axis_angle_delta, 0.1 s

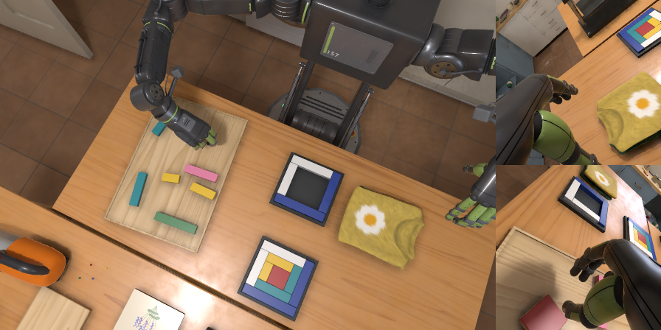R 439 -302 77, -2 5 -100, 7 100 5, 34, tips 15 22 124, 24 71 125, 6 72 125, -10 40 66, -21 39 60. L 384 328 292, 0 0 -100, -100 0 0, 96, tips 15 12 123, 21 -106 124, 4 -106 125, -13 -107 122, -28 -104 102. Base. Camera 692 -32 1014, -24 -12 -96, -41 91 -1

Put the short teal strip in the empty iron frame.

right position: 0.0 -4.1 0.1; rotation: -0.10 -0.32 -0.94 0.9; gripper: 3.5; thumb: 0.0 0.0 0.0; index: 0.0 0.0 0.0; middle: 0.0 0.0 -0.1; ring: 0.0 0.0 0.0; little: 0.0 0.0 0.0
left position: 0.0 0.0 0.0
